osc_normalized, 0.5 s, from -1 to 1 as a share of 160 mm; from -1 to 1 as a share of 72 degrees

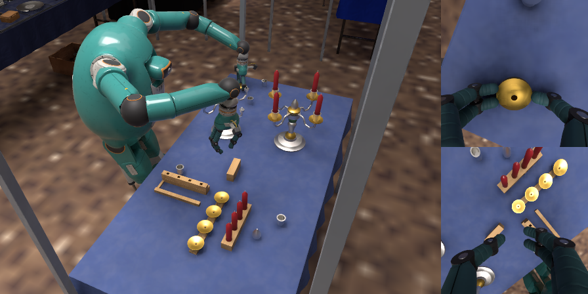R 444 -384 1003, -6 -6 -100, -86 -50 8, 30, tips 0 -24 145, 12 23 146, -12 23 146. L 497 402 762, 0 0 -100, 17 -99 0, 47, tips 0 33 132, 12 -31 131, -12 -31 131. Base. Camera 500 -1387 1883, -5 75 -66, 100 6 -2

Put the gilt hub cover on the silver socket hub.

[0.000, 0.000, 0.000, 0.000, 0.000, 0.000, 0.53, 0.000, 0.000, 0.000, 0.000, 0.000, 0.000, 0.000, 0.000, 0.000, -0.002, 0.000, 0.024, 0.000, 0.000, 0.000, 0.52, 0.000, -0.062, -0.047, 0.000, 0.050, -0.019, 0.000, 0.051, -0.019, 0.000, 0.000, 0.000]
